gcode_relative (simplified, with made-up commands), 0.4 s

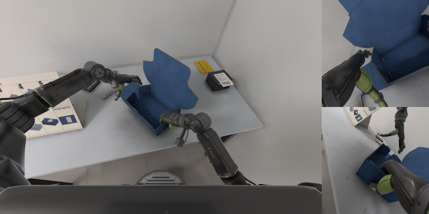R 383 -21 833, 12 17 -98, 58 78 21, 7, tips 16 32 124, 21 54 125, 2 53 125, -13 52 117, -25 51 107. L 556 176 894, -4 -3 -100, -71 70 1, 96, tips 14 35 108, 22 -130 107, 4 -130 108, -12 -131 105, -30 -122 87. Base. Head 0 55. Camera 95 1 1416, 57 0 -82, 0 -100 0

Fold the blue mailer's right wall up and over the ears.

T1 G91 G1 X0.0 Y0.0 Z0.0 A0.0 B0.0 C0.0 S0.0
T2 G91 G1 X-14.1 Y-19.3 Z4.8 A-3.7 B1.0 C10.9 S96.0
T2 M100 (little) -0.2 -0.9 -1.9
